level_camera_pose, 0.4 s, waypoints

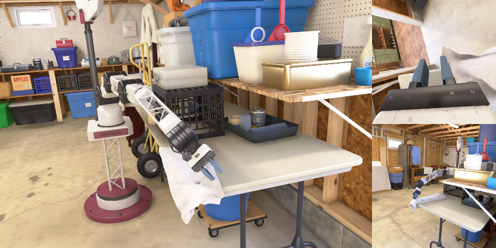R 78 459 962, 61 62 -50, -75 66 -10, 28. Camera 1270, -2 27 96, 100 6 0
R519615490561562450425566490028

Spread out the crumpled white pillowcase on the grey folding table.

R511612499563570466426567502015
